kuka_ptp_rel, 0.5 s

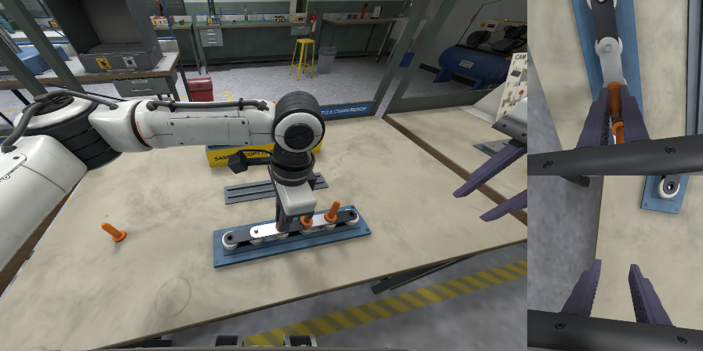R joints 107 82 -81 118 -75 112 -63, 335 -387 187, 0 0 -100, 98 20 0, 40. L joints 91 7 -86 101 92 -94 16, 357 -44 76, 0 0 -100, 98 21 0, 15. Torso joints 332. Base. Camera 150 0 451, 69 0 -72, 0 -100 0

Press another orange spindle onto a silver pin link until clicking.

R: PTP_REL {A1 -0.03, A2 -0.19, A3 -0.03, A4 -0.24, A5 -0.04, A6 0.03, A7 -0.05}
L: PTP_REL {A1 -0.84, A2 0.21, A3 -0.72, A4 -0.08, A5 -0.91, A6 0.63, A7 -0.36}
L: GRIP(6.2)
